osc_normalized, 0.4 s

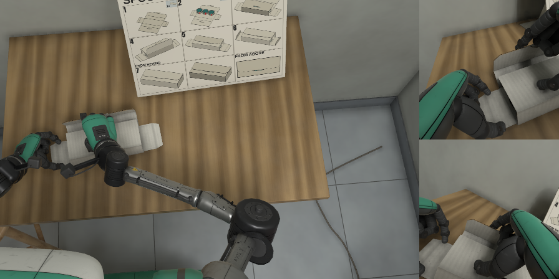R 535 39 66, 27 36 -89, 93 15 34, 41, tips 17 12 125, 15 93 127, 7 44 70, -10 40 62, -21 39 56. L 503 127 14, 7 -47 -88, -99 -13 -1, 38, tips 18 -10 125, 16 -80 125, 6 -45 64, -10 -42 58, -21 -41 52. Base. Camera 63 -249 1241, 35 -2 -94, -7 -100 0

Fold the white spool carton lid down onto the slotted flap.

[-0.036, -0.003, -0.010, 0.002, -0.035, 0.000, 0.25, -0.002, 0.022, -0.001, 0.001, -0.033, -0.001, 0.000, 0.000, -0.017, 0.000, 0.006, -0.010, -0.007, 0.012, -0.018, 0.000, 0.000, 0.000, 0.000, 0.000, 0.000, 0.53, 0.000, 0.000, 0.000, 0.000, 0.000, 0.000, 0.000, 0.000, 0.000, 0.000, 0.000, 0.000, 0.000, 0.000, 0.000, 0.000, 0.000, 0.000]
